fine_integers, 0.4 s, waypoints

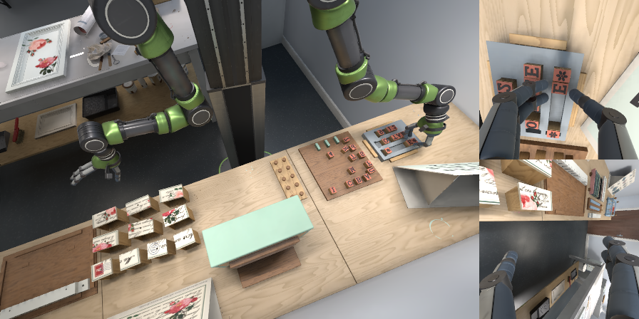R 218 -594 1083, 26 -72 -65, 22 -61 76, 126, tips 0 -75 146, 12 74 147, -12 74 147. L 203 747 909, -4 1 -100, 97 22 -4, 31, tips 0 24 145, 12 -24 147, -12 -23 147. Base. Camera 611 -22 1799, -46 -2 -89, 15 98 -10
21754,-59381,108320,22445,3943,1855,12610,0,-7487,14558,1152,7369,14672,-1152,7369,14672,20316,74657,90944,-19333,-24239,212,3106,0,2433,14534,1152,-2441,14683,-1151,-2326,14674,0,0,0

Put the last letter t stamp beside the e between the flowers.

21758,-59445,108281,22464,3945,1856,12610,0,-7483,14560,1152,7360,14675,-1151,7360,14675,21470,59383,92110,-18708,-24921,316,3212,0,2533,14534,1152,-2507,14676,-1151,-2409,14673,1,5,0
